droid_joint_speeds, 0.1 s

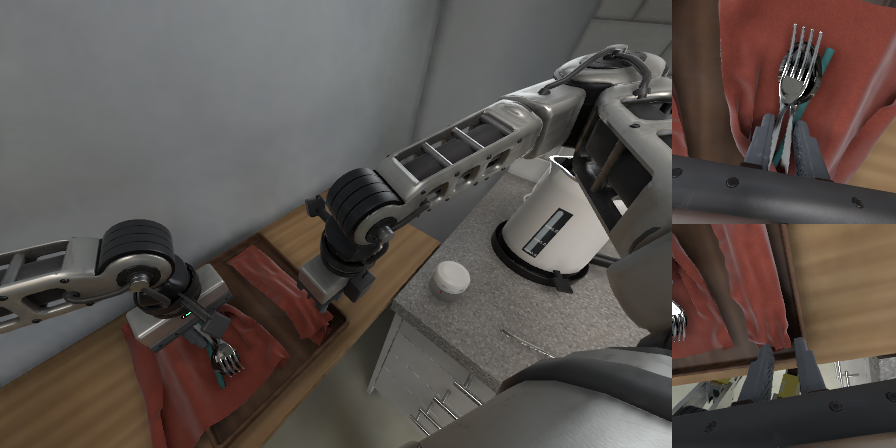R joints 97 42 -108 137 -104 69 -106, 306 -95 79, 12 16 -98, 39 -91 -10, 23. L joints 77 37 -94 119 -105 84 -74, 348 103 28, 0 0 -100, -40 92 0, 22. Torso joints 484. Base. Head -22 45. Camera 115 -30 449, 66 -27 -71, -37 -93 0

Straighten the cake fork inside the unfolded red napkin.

[0.00, 0.00, 0.00, 0.00, 0.00, 0.00, 0.00, 0.79, 0.01, 0.03, 0.01, 0.03, 0.01, 0.01, 0.00, 0.82, 0.000, 0.000, 0.000, 0.00, 0.00, 0.00]
